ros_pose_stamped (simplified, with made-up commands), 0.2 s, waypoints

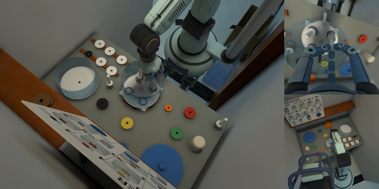R 316 -12 164, -14 13 -98, 25 96 9, 9, tips 0 -11 146, 12 7 146, -10 6 146. Base. Camera 713 192 916, -36 -22 -91, -62 79 6
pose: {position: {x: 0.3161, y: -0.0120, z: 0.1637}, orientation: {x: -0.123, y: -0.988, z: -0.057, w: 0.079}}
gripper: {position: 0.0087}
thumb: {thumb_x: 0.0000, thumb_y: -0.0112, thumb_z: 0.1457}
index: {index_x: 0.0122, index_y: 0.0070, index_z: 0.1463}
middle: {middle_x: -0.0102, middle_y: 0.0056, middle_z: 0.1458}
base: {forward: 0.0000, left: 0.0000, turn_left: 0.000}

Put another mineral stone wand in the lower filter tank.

pose: {position: {x: 0.3172, y: -0.0110, z: 0.1493}, orientation: {x: -0.124, y: -0.988, z: -0.057, w: 0.077}}
gripper: {position: 0.0000}
thumb: {thumb_x: 0.0000, thumb_y: -0.0035, thumb_z: 0.1420}
index: {index_x: -0.0008, index_y: -0.0010, index_z: 0.1383}
middle: {middle_x: 0.0016, middle_y: 0.0013, middle_z: 0.1398}
base: {forward: 0.0000, left: -0.0002, turn_left: 0.000}
